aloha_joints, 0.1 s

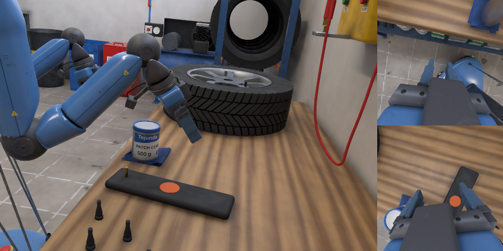R joints 20 0 136 0 -103 0, 460 -353 162, 51 -18 -84, -34 -94 0, 94. L joints -11 -5 133 13 -107 -27, 417 97 107, 29 -29 -91, -71 -71 0, 32. Torso joints 546. Camera -23 -949 454, 59 73 -35, 79 -60 9
[-0.198, -0.095, 2.323, 0.235, -1.861, -0.479, 0.34, 0.348, -0.007, 2.376, 0.001, -1.796, -0.003, 1.00, 0.546]

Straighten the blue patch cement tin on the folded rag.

done
